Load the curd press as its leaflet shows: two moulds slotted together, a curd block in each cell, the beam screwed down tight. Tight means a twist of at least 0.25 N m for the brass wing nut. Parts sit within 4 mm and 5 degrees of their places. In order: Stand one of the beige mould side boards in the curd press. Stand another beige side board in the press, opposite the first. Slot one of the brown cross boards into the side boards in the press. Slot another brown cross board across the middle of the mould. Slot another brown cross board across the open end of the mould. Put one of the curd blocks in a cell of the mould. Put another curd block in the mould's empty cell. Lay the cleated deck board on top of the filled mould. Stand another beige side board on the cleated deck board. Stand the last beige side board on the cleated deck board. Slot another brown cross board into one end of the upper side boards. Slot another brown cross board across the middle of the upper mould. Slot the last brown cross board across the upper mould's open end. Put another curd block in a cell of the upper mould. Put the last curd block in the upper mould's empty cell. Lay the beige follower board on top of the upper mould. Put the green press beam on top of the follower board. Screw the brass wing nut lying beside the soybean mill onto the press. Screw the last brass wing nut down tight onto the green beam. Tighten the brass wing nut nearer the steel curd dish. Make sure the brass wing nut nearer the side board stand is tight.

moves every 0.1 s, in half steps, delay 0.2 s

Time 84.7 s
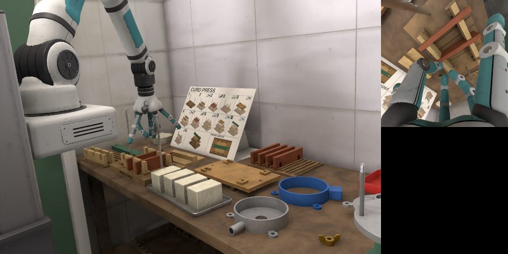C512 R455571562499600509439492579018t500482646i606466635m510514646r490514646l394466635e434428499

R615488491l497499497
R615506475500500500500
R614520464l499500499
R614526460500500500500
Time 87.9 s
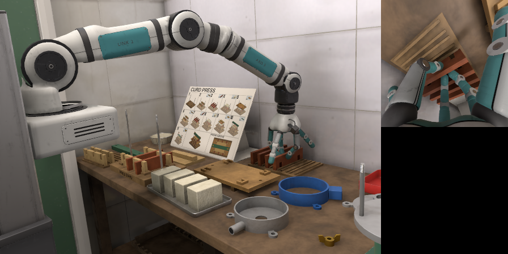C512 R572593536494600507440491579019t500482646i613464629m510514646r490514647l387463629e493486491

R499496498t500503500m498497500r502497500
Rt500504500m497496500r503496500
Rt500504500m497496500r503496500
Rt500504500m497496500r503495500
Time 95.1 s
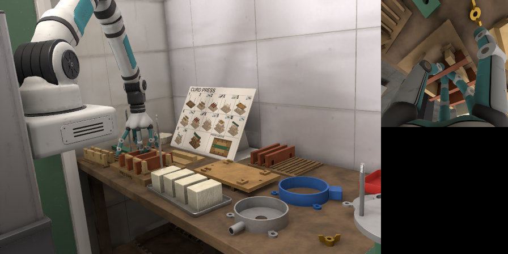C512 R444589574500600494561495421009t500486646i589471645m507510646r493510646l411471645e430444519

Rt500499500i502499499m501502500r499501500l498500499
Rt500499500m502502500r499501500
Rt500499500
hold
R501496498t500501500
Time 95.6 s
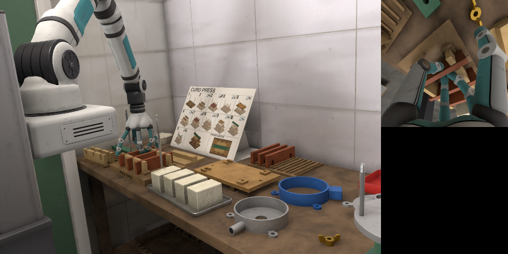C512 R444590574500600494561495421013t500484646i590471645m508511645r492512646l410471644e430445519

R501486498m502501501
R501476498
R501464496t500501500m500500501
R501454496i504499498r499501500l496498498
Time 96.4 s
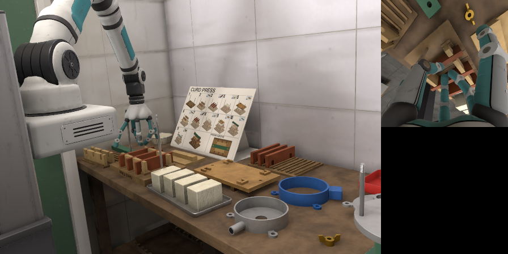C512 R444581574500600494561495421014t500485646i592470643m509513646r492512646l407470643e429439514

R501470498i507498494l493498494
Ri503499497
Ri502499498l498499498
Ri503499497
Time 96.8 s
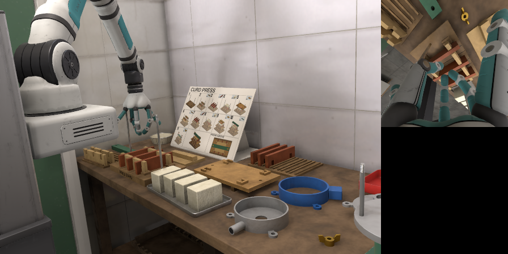C512 R444570574500600494561495421018t500483647i611464631m510513646r490514647l390464631e428434509

Rt500492499i504499496m503505500r497504500l498499498
Rt500493499i498500501
Rt500481505i490503509m504505500r497504499l498500498
Rt500481505i490503508r497504500
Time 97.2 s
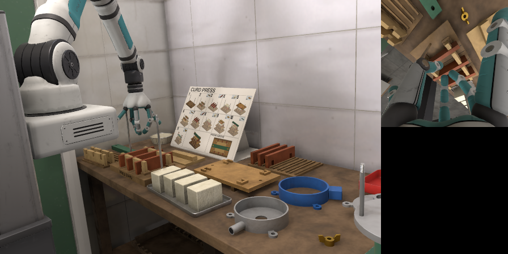C512 R444570574500600494561495421024t500479646i611464631m511515646r489516647l387463629e428434509

Rt500480504i489504508r496505500
Rt500480502i489504507l501500500
Rt500480501i488504507
Rt500480499i488504506l502500501
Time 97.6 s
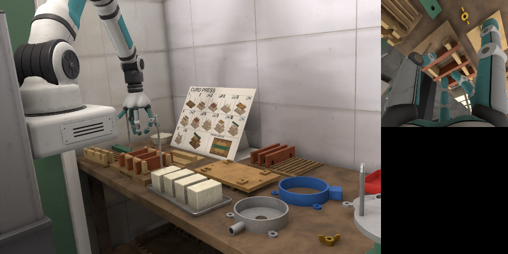C512 R444570574500600494561495421046t500457651i599468640m514519646r485521646l386463628e428434509

Rt500480498i488504506
Rt500480497i488504505
Rt500483496i488504505
Rt500486497i487504504
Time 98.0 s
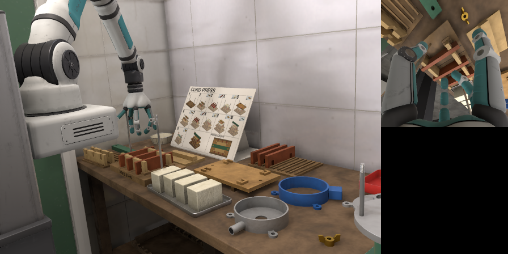C512 R444570574500600494561495421062t500434651i587472647m514519646r483523647l389464630e428434509

Rt500491498i490503503
R501494498t500494499
R501482498t500495499i495501501
R499464496i496501500
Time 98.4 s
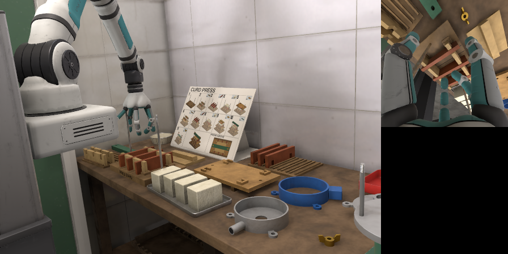C512 R444570574500600494561495421076t500414647i571477653m514519646r483523647l389464630e428434509

R499440496
R498420493i497501500
R497408482500496500500i496501500
R493408467500488500500i496502500
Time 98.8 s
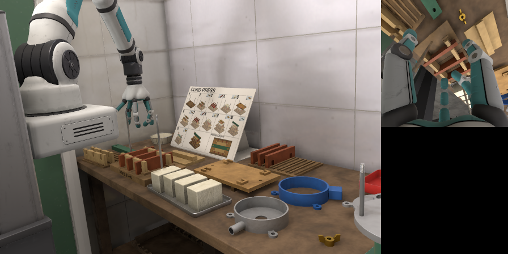C512 R444560574500600494561495421079t500410646i566478653m514519646r483523647l389464630e427430505

R488424440500480500500i496502500
R485444416499472502500i496502500
R481474399499464502500i496501500
R480500390499460502500i496501500
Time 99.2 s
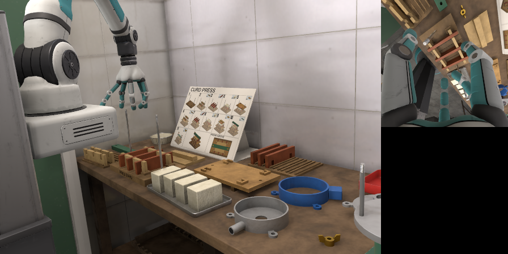C512 R442543565501600495569496428079t500410646i562480653m514519646r483523647l389464630e423421490

R481520384498458501500i496501499
R490532385498454501500
R508544392499448502500i497501499
R528554402499444504500i496501499
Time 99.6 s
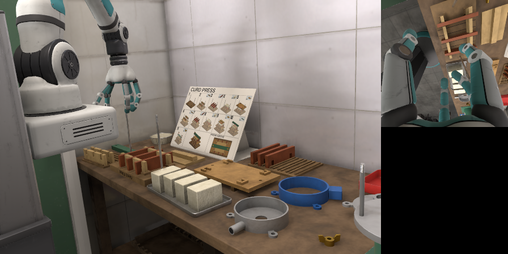C512 R438544541501600495588496453079t500410646i557482653m514519646r483523647l389464630e419415471

R552562419497442503500i496501499
R572568439498442501500i496501499
R584572460498446501500i496501499
R592570477500448500500i496501499
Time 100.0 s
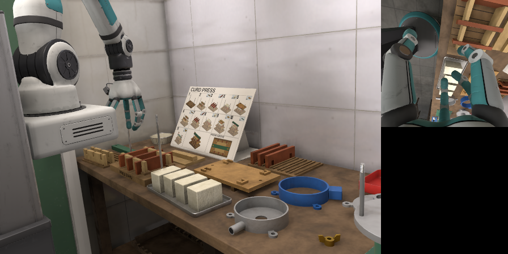C512 R446556522501600495600499493079t500410646i552483651m514519646r483523647l389464630e420414466

R596570484500450500500i496501499
R596568486498452499500i496501499
R586562489498458499500i496501498
R571552491500464500500i497501498
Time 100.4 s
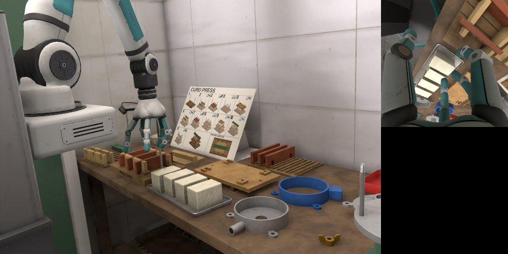C512 R465572517501600495595500532079t500410646i548484650m514519646r483523647l389464630e433419479

R543540494501478498500i497501498
R520530497501490498500i496501498
R506516500i497501498
R502504499501500498500i498501499
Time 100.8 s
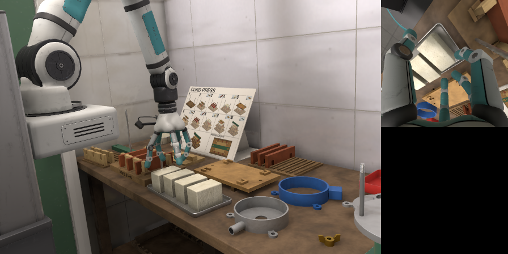C512 R477582515502600495586501551079t500410646i544485648m514519646r483523647l389464630e447427488

hold
hold
R500512500t500499500
R502526501
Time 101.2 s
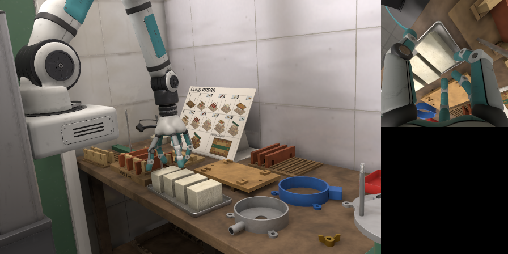C512 R478584515502600495585501552079t500410646i541487647m514519646r483523647l389464630e449428489

R500532500
R499528498
R499514498
hold
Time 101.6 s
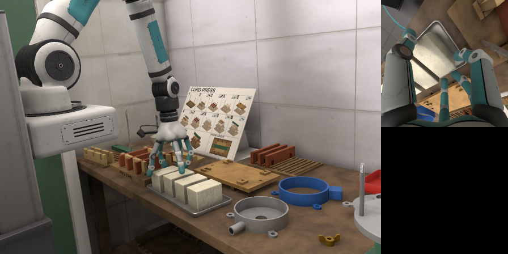C512 R478590516502600495585501552080t500409646i541487647m514519646r483523647l389464630e452431492

hold
R501500498
R501500498t500503499m497497500r503497500
Rt500507502
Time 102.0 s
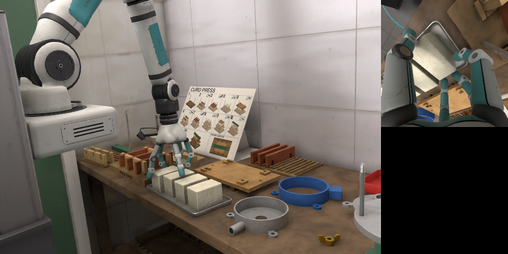C512 R478591516503600495585500552080t500409646i541487647m514519646r483523647l389464630e453433494

Rt500509502m497497500r503496500
Rt500512503m497496500r502496500
Rt500513503r502496500
Rt500515503m498496500r502496500
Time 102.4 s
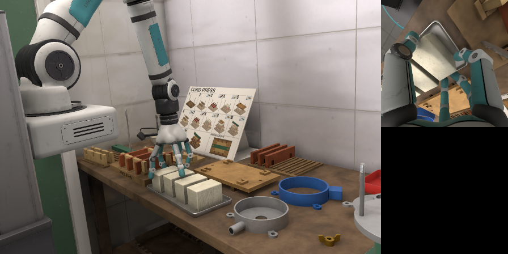C512 R478591516503600495585501552071t500415647i541487647m512517647r486520647l389464630e453433494

Rt500518503m499495500r502496500
Rt500519503m501494500r501496500
Rt500520503m501492499r500495500
Rt500520502m501490498r499494500
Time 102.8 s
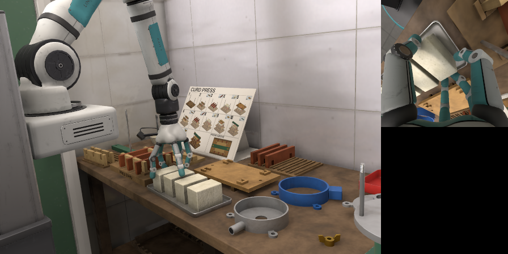C512 R478591516503600495585500552069t500420648i541487647m511519649r486521649l389464630e453433494

Rt500520502r498493500
hold
hold
R501486498
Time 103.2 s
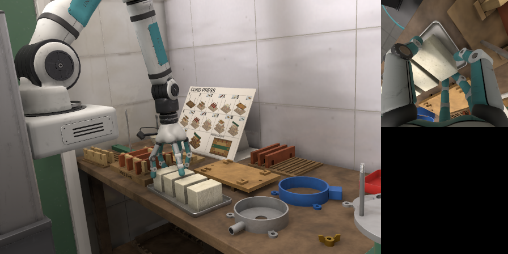C512 R478591516503600495585500552069t500423648i541487647m512520650r486523651l389464630e453432494

R501464498
R501436496
R499410496
R499398498
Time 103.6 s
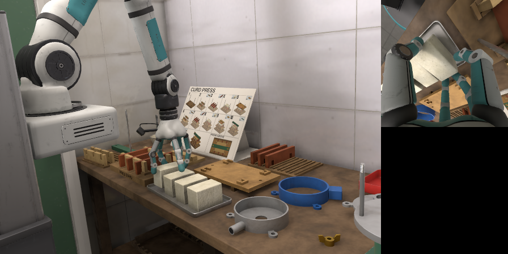C512 R478587516503600495585500552070t500424648i541487647m512522651r485524652l389464630e451430491

R498398499
R493398502
R485398508499500502500
R463406519501500504500
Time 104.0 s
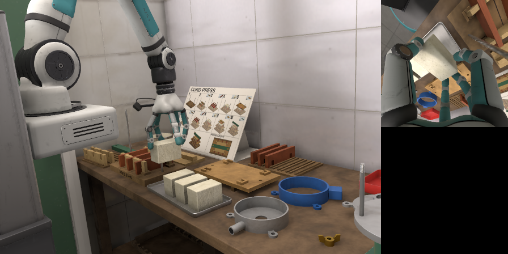C512 R478564516503600495585500552070t500425649i541487647m512522651r485524652l389464630e438419478

R441420533502498507500
R418446547504498507500
R404472560504498509500
R403498570503498511500
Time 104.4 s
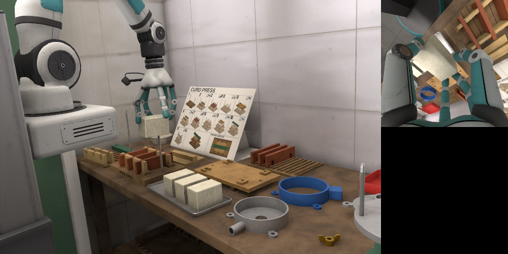C512 R470547520501600496585501553070t500425649i541487647m512522651r485524652l389464630e424414465

R414518581503498511500
R440540591504498509500
R467556599504498507500
R494570600504498507500
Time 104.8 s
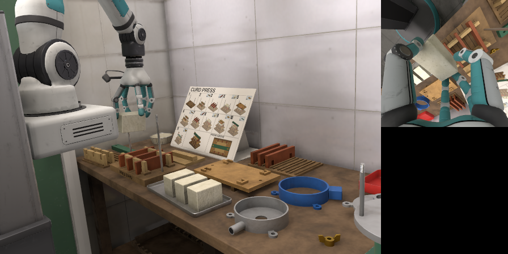C512 R448547538494600498584506554070t500425649i541487647m512522651r485524652l389464630e422414468

R514576596
R523572586
R521562571
R514548544504500501500
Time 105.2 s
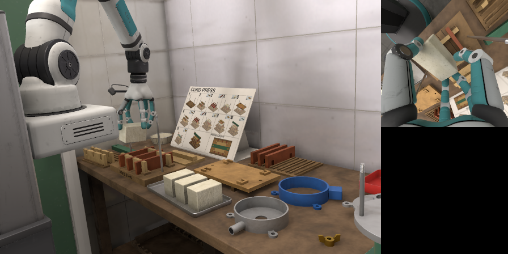C512 R448562559491600500583508555070t500425649i541487647m513522651r485525652l389464630e429423492

R507534519
R503518503502500501500
hold
hold
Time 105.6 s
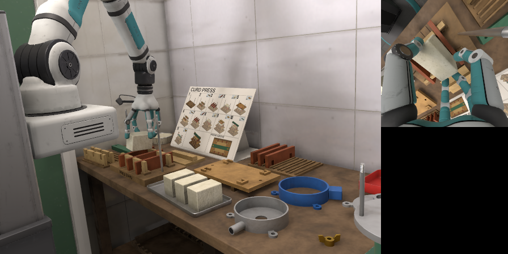C512 R450571568490600501583508555070t500425649i541487647m513522651r485525652l389464630e433431504

hold
R497496497505502497500
R495496496508504494500
R495502494506502493500
R499510496
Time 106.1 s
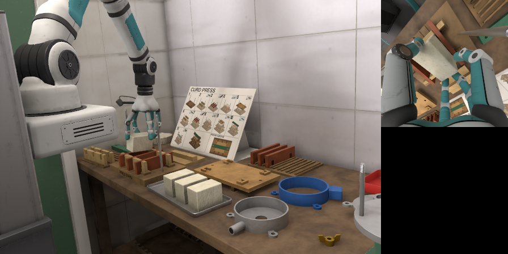C512 R450572568491600502583506555070t500425649i541487647m513522651r485525652l389464630e433431504

R505508497
R511502497
R507500496498500499500
R501502496497500495500
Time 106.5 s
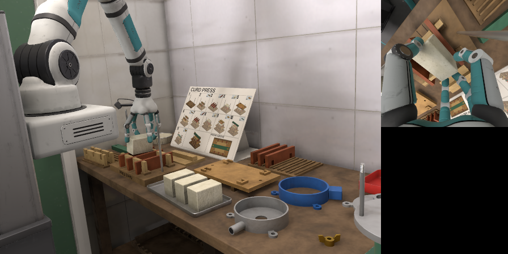C512 R450573568494600505584502554070t500425649i541487647m513522651r485525652l389464630e433431504

R494506500496500491500
R489510501495500488500
R487516502495500488500
R489522501495500488500
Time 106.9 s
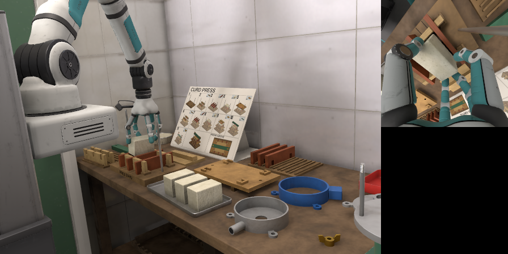C512 R451575568498600503584500554070t500425649i541487647m513522651r485525652l389464630e432432506

R494526500496500493500
R496524499
R499520496501500498500
R499516496501500498500
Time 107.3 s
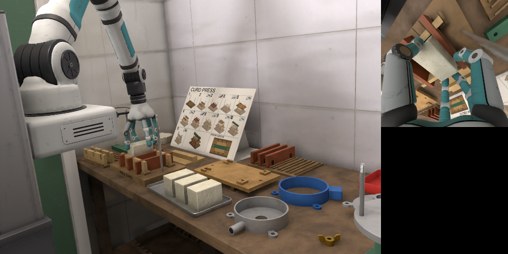C512 R449579569505600500584496554070t500425649i541487647m513522651r485525652l389464630e430435510

R499508498
hold
Rt500516502m500489497
Rt500515502
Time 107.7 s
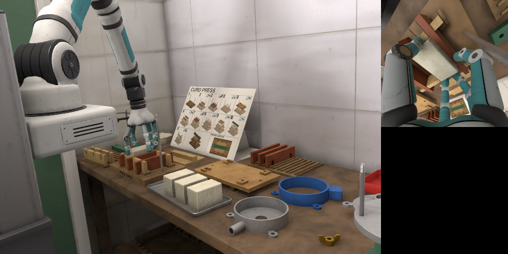C512 R448584569507600499584495554070t500425649i541487647m512522651r485524652l389464630e430438513

Rt500493498m503504500r497505500
Rt500492499m503503500r497503500
Rt500491499m504503500r497503500
R499500498t500494499m504503499r497503499
Rt500495499m504503499r497503499
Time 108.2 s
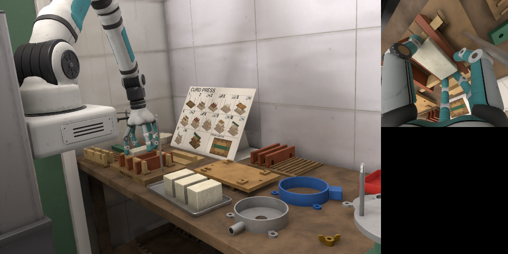C512 R448584569507600499584495554077t500420648i541487647m514524651r483527652l389464630e430438513

Rt500495499m504503499r496503499
R501498496t500496499m504503499r497503499
Rt500496499m503503499r497503499
Rm503503499r497503499
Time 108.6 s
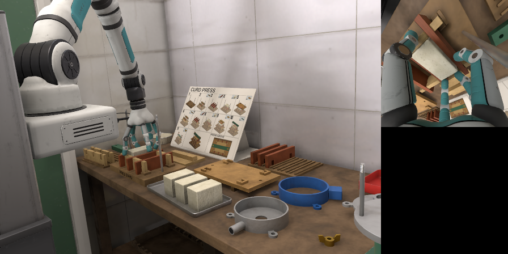C512 R448584569507600499584495554088t500412647i541487647m518527650r480530651l389464630e430438513

Rm503503499r497503499
Rm503503499r497503499
Rm503503499r497503499
Rm502503499r497503499
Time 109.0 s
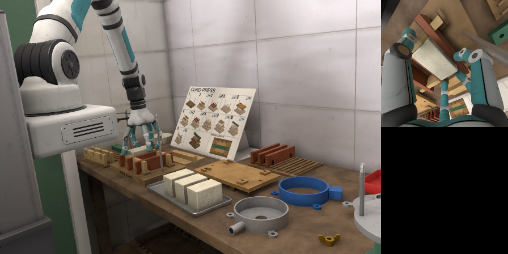C512 R448584569507600499584495554098t500408645i541487647m522531649r476533649l389464630e430438513

Rm502503499r498503499
R501492498t500501501m501502499r498503499
R501484498t500501500r499502498
R499470498t500501500
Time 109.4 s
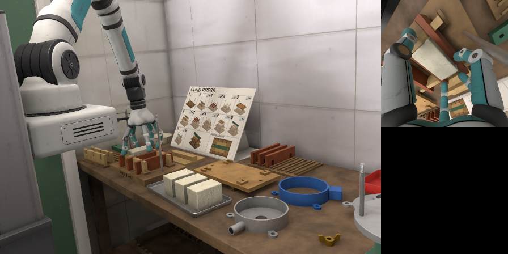C512 R448584569507600499584495554103t500408646i541487647m524533648r473536648l389464630e430438513

R502460499
R518462501
R540468505
R568464511
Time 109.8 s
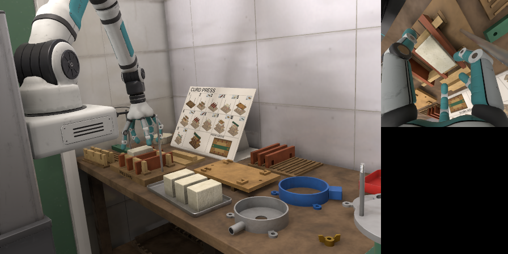C512 R449579569507600499584495554104t500409646i541487647m525535647r472538647l389464630e429435510

R589454517
R601448519
R606448516498502499500
R606452499
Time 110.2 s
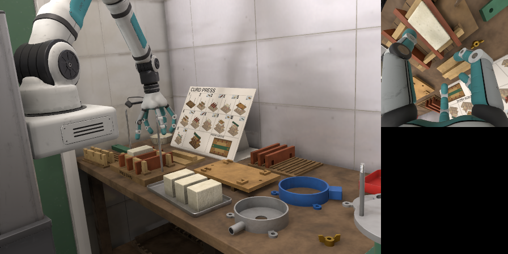C512 R462571572506600499584495554104t500409646i541487647m525535647r472538646l389464630e434434507

R600458479500502500500
R580474448500502500500
R555492418499504502500
R528510396498504501500
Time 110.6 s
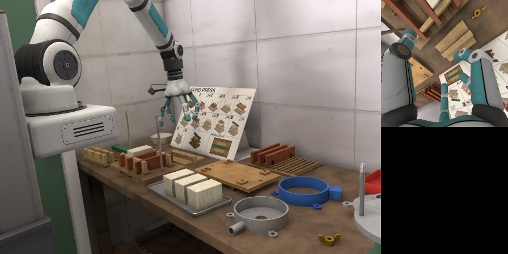C512 R487560571506600498585496553104t500409646i541487647m525535647r472538646l389464630e443434503

R508524384
R495530380498504499500
R491530379498504501500
R491532379
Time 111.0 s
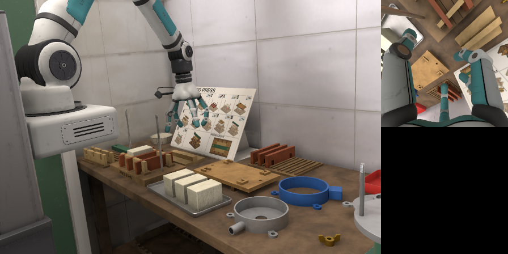C512 R493563551504600497586498552104t500409646i541487647m525535647r472538646l389464630e446429494

R491532381498504501500
R491532381
R491534387498504501500
R492542410
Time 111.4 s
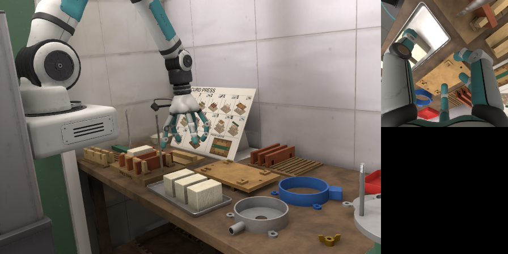C512 R491571522503600496587499549104t500409646i541487647m525535647r472538646l389464630e446425485

R495550438
R497546466
R498534487
R499518498
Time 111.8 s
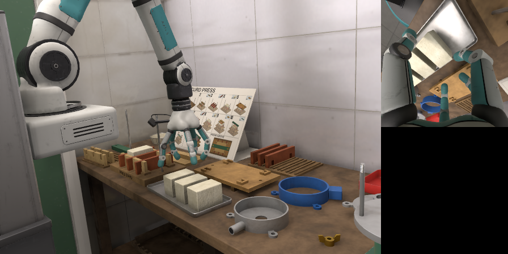C512 R489581505502600495588500548104t500409646i541487647m525535647r472538646l389464630e451426481

hold
hold
hold
Rm498497501r502497501
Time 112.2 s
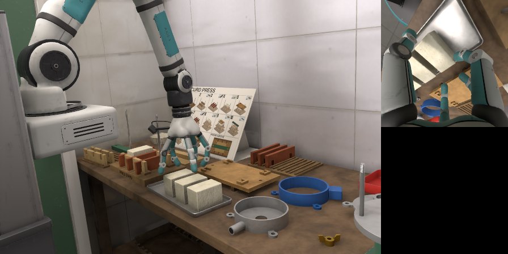C512 R489584505503600495588500548104t500409646i541487647m525535647r472538646l389464630e455428483

hold
Rm498497501r502497501
Rm497496501r503496501
Rm497496500r503496500
Rm496495500r504495500
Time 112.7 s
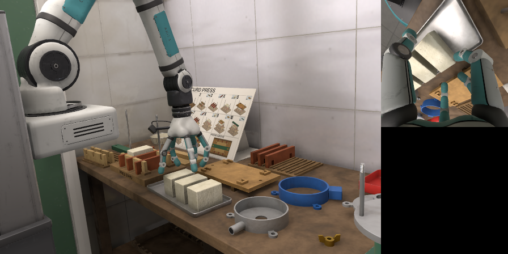C512 R489584505503600495588500548100t500409646i541487647m523532648r474535647l389464630e455428483

Rm496494499r504495499
Rm496494499r504495499
Rm496494499r504495499
Rm496495499r503495500
